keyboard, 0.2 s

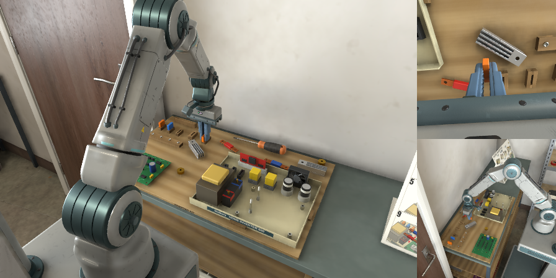R -28 624 905, -1 100 0, -87 0 50, 8. Base. Camera 702, -1 57 82, 100 2 0

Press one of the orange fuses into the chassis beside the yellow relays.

> d29 s34 x8
